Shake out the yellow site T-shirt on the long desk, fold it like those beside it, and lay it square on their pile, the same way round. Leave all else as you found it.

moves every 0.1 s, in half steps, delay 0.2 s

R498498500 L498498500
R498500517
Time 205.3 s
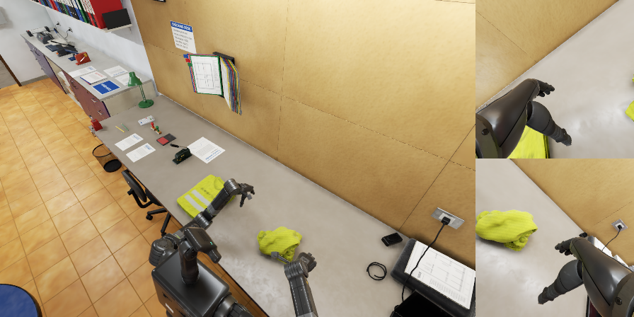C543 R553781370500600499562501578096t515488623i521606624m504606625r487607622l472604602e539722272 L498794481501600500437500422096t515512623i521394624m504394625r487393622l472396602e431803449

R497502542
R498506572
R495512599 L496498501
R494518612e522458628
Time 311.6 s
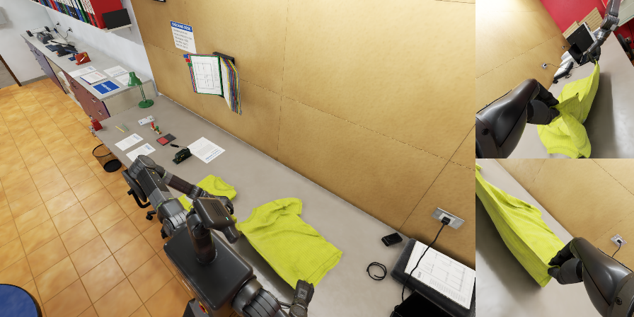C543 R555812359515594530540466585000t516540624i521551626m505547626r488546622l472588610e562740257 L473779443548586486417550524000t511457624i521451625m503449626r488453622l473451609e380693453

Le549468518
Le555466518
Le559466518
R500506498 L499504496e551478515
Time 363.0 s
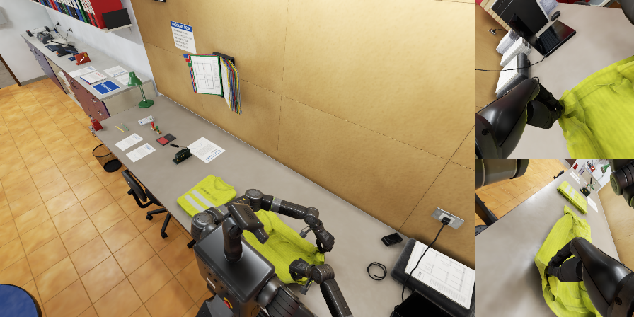C543 R553815374500600500433500574000t515541625i522552626m506553626r487547622l473549609e589774284 L593814407500600499428501569000t515461623i522451625m504453625r488453621l472451609e505762453

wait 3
R489484506 L494484510
R483468516 L486466521
R473450526 L478446538
R467444536 L472438547
R460442540 L467436556
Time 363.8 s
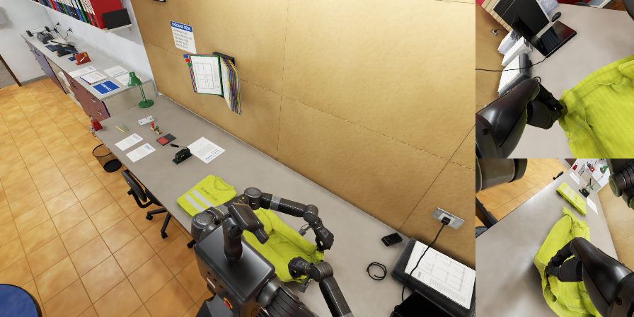C543 R551811376500600500433500574000t515541625i522552626m506553626r487547622l473549609e589775287 L592810409500600499428501569000t515461623i522451625m504453625r488453621l472451609e504760455

R458446540 L465438557
R456448541 L462444560
R456452541 L458448559
R457456544 L454454561e455474539
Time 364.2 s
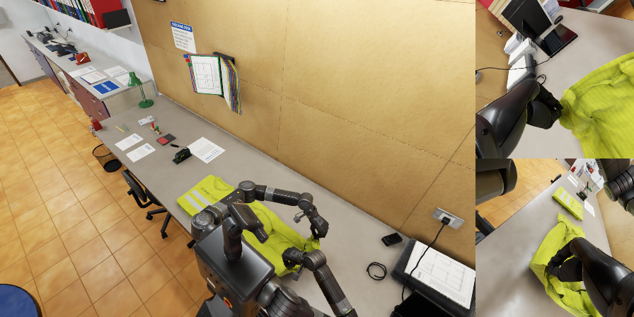C543 R544800384500600500433500574000t515541625i522552626m506553626r487547622l473549609e592780301 L586798420500600499428501569000t515461623i522451625m504453625r488453621l472451609e498755462

R457462546 L454456561
R464468543 L461464554
R470476533 L470474541
R483486518 L484484522
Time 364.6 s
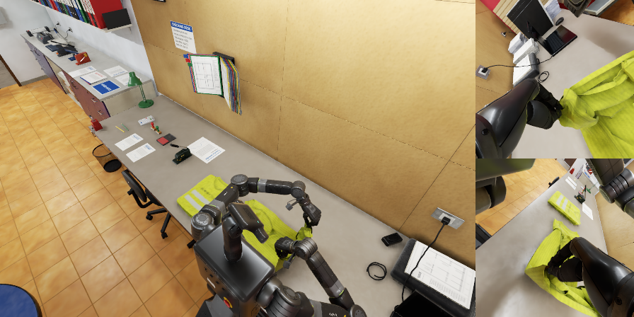C543 R536792393500600500432500574000t515541625i522552626m506553626r487547622l473549609e594783321 L578789432500600499428501569000t515461623i522451625m504453625r488453621l472451609e489751470

L493494506
L498498498
hold
hold
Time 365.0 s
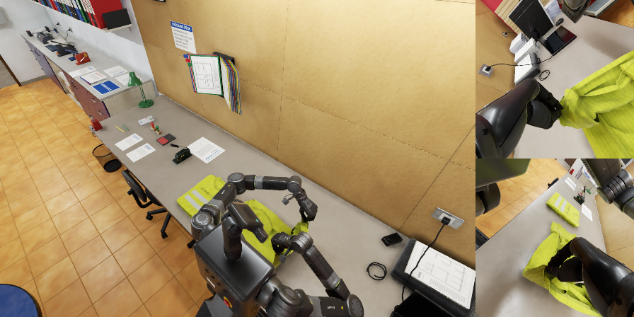C543 R533790396500600500433500574000t515541625i522552626m506553626r487547622l473549609e593782330 L575787436500600499428501569000t515461623i522451625m504453625r488453621l472451609e485750472

hold
hold
B500501500
B500508500
B500519500
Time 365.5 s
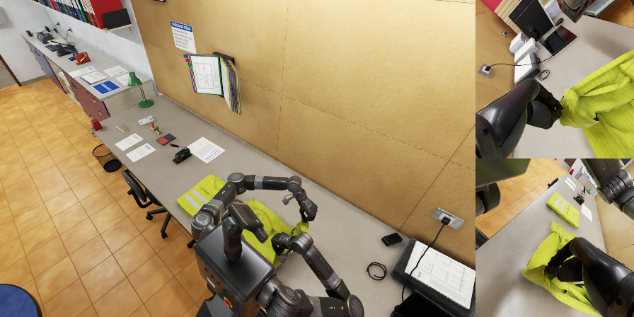C543 R533790396500600500433500574000t515541625i522552626m506553626r487547622l473549609e593782330 L575787436500600499428501569000t515461623i522451625m504453625r488453621l472451609e485750472

B500532500
B500543501
R491496506 B500553501
B500559501
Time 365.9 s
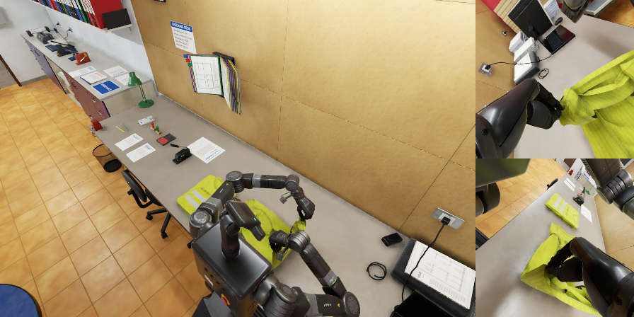C543 R529790400500600500433500574000t515541625i522552626m506553626r487547622l473549609e588782336 L571787441499600499428500569000t515461623i522451625m504453625r488453621l472451609e480750478

B500562500
B500562500
B500559500
B500554501
